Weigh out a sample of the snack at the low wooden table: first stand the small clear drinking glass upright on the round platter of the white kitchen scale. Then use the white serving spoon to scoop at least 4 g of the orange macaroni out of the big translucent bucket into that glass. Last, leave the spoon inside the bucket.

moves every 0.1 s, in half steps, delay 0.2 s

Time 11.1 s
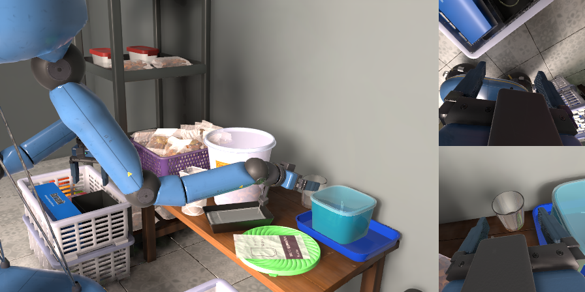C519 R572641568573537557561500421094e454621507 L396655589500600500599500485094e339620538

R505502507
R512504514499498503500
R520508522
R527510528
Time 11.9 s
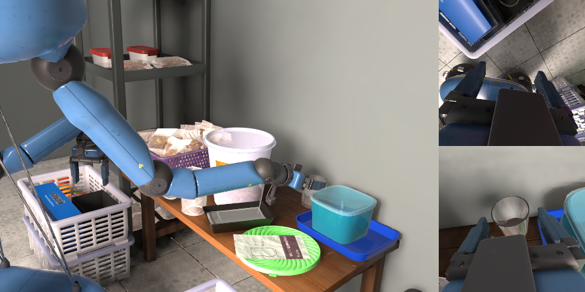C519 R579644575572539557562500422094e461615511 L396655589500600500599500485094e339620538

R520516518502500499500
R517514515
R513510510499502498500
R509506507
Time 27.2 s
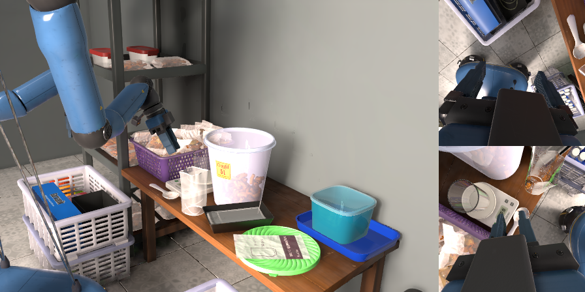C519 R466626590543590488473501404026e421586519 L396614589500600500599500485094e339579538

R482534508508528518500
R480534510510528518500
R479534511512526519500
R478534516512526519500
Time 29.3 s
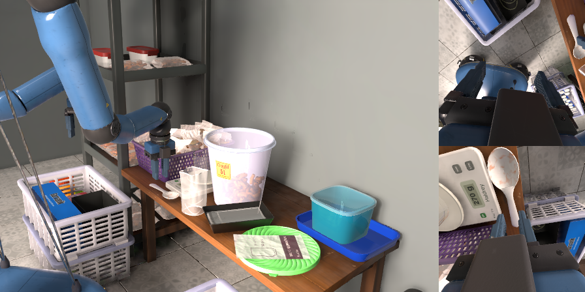C519 R453654599497600505419500442026e426584523 L396614589500600500599500485094e339579538

R506538489
R501532497
R501520502
R500512500
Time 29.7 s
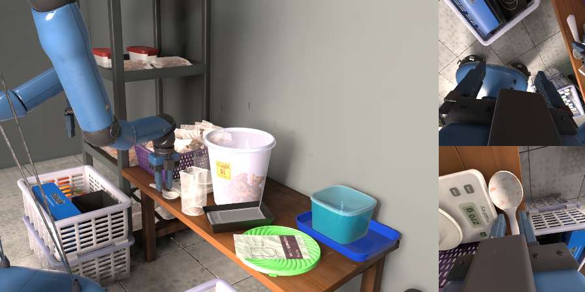C519 R456663594496600505419500441026e426585521 L396614589500600500599500485094e339579538

hold
R500500500
R500500500500500500474
R500500500
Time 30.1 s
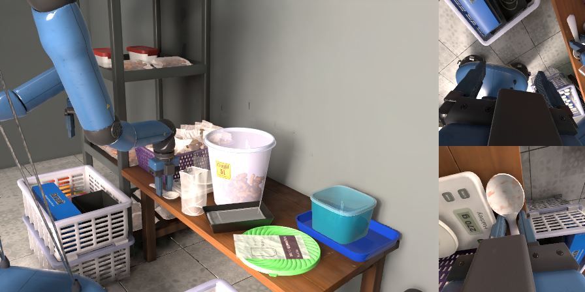C519 R456666595497600505419500441026e427584522 L396614589500600500599500485094e339579538

hold
hold
hold
R503496497
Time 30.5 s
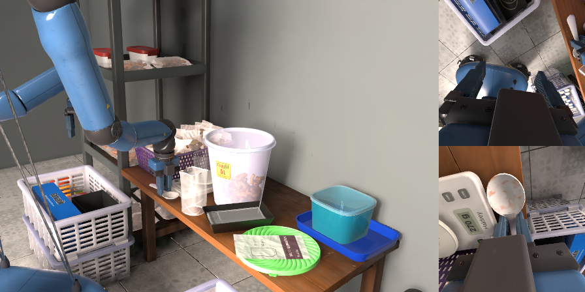C519 R456666595497600505419500441018e427584522 L396614589500600500599500485094e339579538

R505494491500498500500
R512494476500496500500
R521496461499496498500
R523500458500496500500
R522502458500494500500
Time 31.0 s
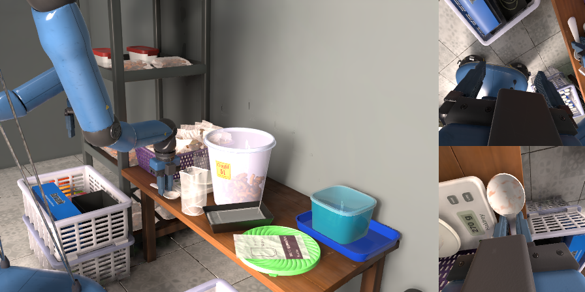C519 R458665592497600505420500440018e427585519 L396614589500600500599500485094e339579538

R516504472
R509506485500498500517
hold
R499500498
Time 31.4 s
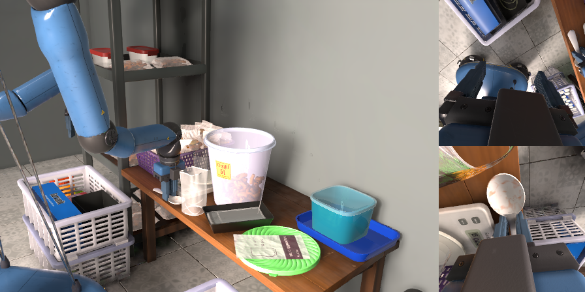C519 R463666583497600505422500437018e426587513 L396614589500600500599500485094e339579538

hold
hold
hold
R499500503
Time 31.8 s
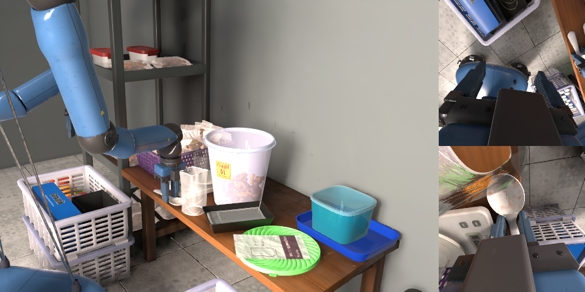C519 R463666583497600505422500437034e426587513 L396614589500600500599500485094e339579538

R495500509497500499500
R487498516496500500500
R477498527496500500500
R469500535493500499500
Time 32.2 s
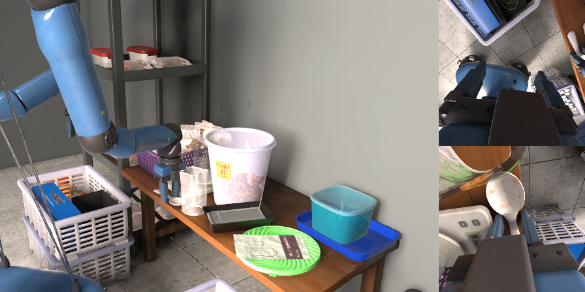C519 R462666584497600504422500437035e426586515 L396614589500600500599500485094e339579538

R470500537493500499500
R473500533496500500500
R477500529
R480498524
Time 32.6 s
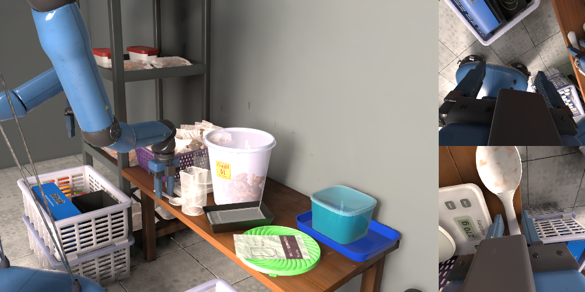C519 R456666591498600499422498437035e426585521 L396614589500600500599500485094e339579538

R485500517
R492500512
R496498506
R498500501
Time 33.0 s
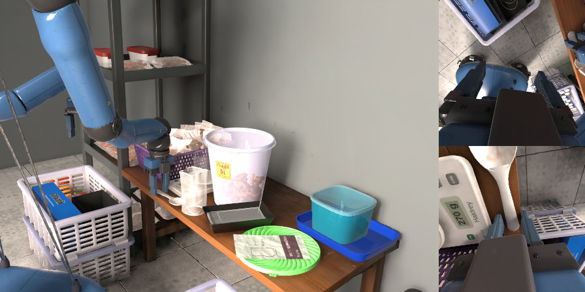C519 R452666596498600498422497437035e426583526 L396614589500600500599500485094e339579538

hold
R500500500500500500465
hold
hold
hold
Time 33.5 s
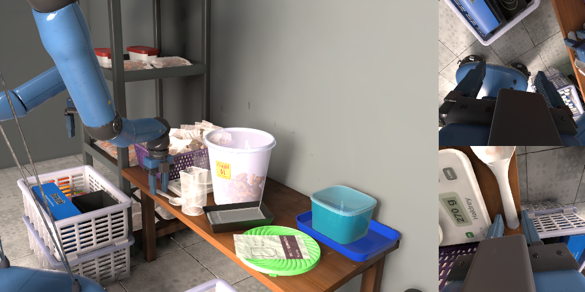C519 R451666597498600498422497437035e426583527 L396614589500600500599500485094e339579538

hold
hold
R500498500
R499490498
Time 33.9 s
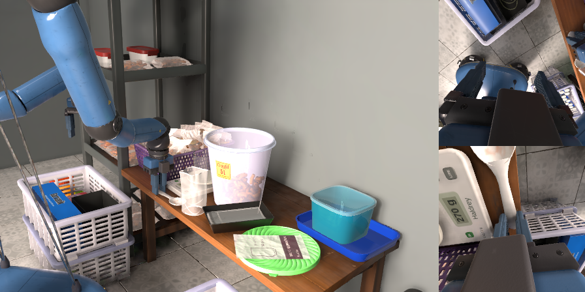C519 R451666597498600498422497437018e426583527 L396614589500600500599500485094e339579538

R497480497
R494464496
R490450498
R488452496
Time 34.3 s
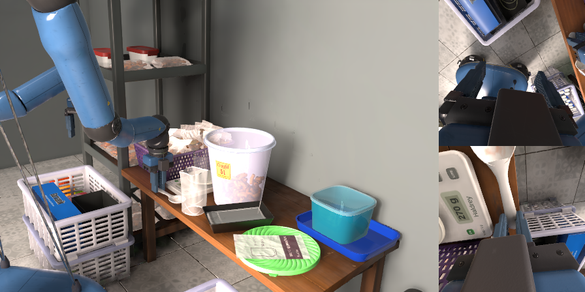C519 R451662597498600499422497437018e425584524 L396614589500600500599500485094e339579538

R488464496498500501500
R492480497
R497494499
hold
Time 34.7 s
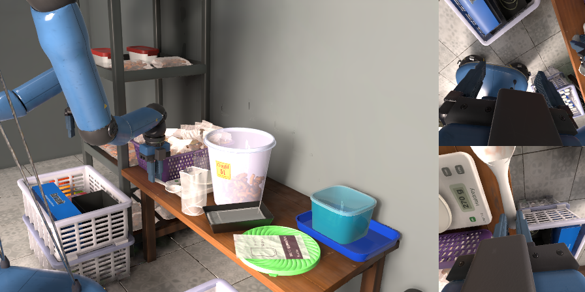C519 R449654596498600498422497437018e424585522 L396614589500600500599500485094e339579538

hold
R500478504504506500500
R500452511509512501500
R501424517512516504500
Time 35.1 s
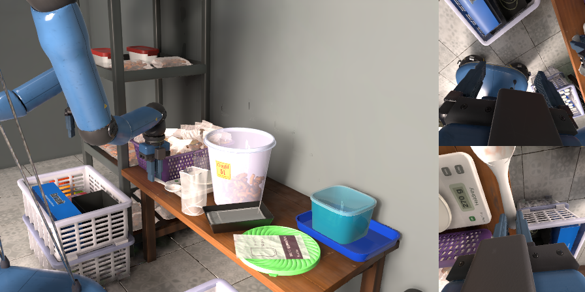C519 R448653596497600498422497438018e424585522 L396614589500600500599500485094e339579538

R505404522516518506500
R513398521516520508500
R519398520515518511500
R527398517515516511500
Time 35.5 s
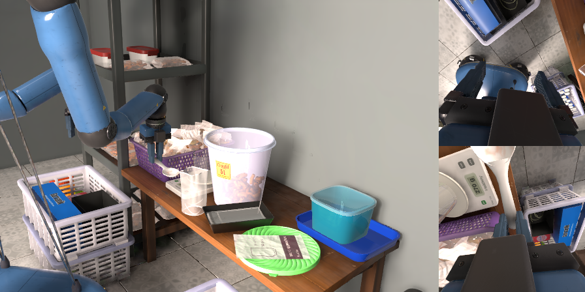C519 R450632601494599512413501450018e424585520 L396614589500600500599500485094e339579538

R536400513517514510500
R543404510519510509500
R552408511521508509500
R560414508522506510500
